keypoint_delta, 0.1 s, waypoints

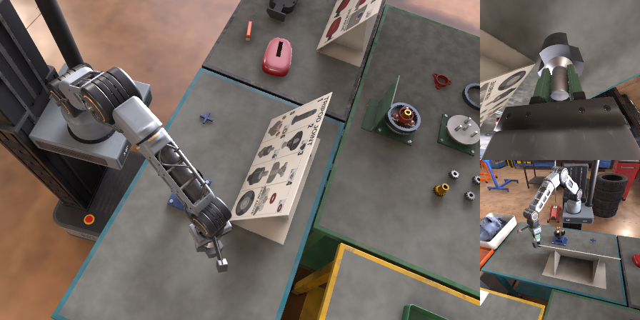R 4 1002 250, -1 100 0, -87 -1 -49, 26. Base. Camera 1150, 8 90 44, 100 -9 0

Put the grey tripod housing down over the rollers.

R497467507478500486523500512 B500500500
